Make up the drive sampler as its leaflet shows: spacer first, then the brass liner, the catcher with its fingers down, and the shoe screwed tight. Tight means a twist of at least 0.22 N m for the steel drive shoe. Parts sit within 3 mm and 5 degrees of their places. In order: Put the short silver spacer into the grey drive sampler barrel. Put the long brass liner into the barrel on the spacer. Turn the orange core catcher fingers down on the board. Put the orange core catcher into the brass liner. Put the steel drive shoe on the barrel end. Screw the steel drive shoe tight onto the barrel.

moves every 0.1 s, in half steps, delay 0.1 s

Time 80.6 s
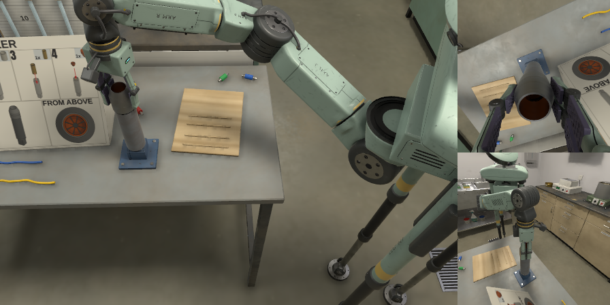C554 R442660405501600500411501545053e524630425

R498500501501616502500
R498500501501614502500
R498500501501618502500
R498500501500614500500
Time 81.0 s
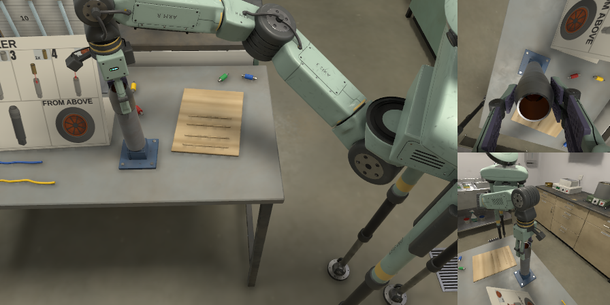C554 R442660405500600500473500596053e525628424

R498500501500616500500
R498500501500616500500
R498500501501616502500
R498500501501616502500
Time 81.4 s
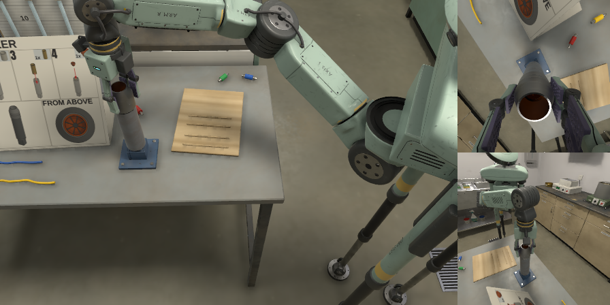C554 R442660405500600500553500585053e526626423

R500500503500616500500
R500500503500618500500
R500502503500614500500e503496500
R498502501501616502500e500508506
